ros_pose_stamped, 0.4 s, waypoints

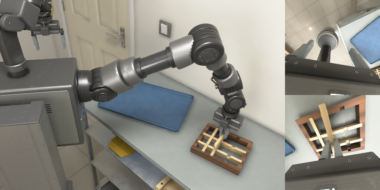R 35 -761 89, 0 0 -100, -72 -69 0, 11. L 457 -22 340, 0 0 -100, 0 -100 0, 110. Base. Camera -700 -297 938, 77 -11 -62, -13 -99 1
right_pose: {position: {x: 0.0350, y: -0.7605, z: 0.0886}, orientation: {x: 0.920, y: -0.392, z: 0.001, w: 0.001}}
right_gripper: {position: 0.0107}
left_pose: {position: {x: 0.4568, y: -0.0216, z: 0.3399}, orientation: {x: -1.000, y: 0.000, z: 0.000, w: 0.000}}
left_gripper: {position: 0.1100}
base: {forward: 0.0000, left: 0.0000, turn_left: 0.000}

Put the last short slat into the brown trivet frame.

right_pose: {position: {x: -0.0080, y: -0.7898, z: 0.0681}, orientation: {x: 0.932, y: -0.363, z: 0.001, w: 0.002}}
right_gripper: {position: 0.0000}
left_pose: {position: {x: 0.4569, y: -0.0217, z: 0.3399}, orientation: {x: -1.000, y: 0.000, z: 0.000, w: 0.000}}
base: {forward: 0.0001, left: 0.0000, turn_left: 0.001}
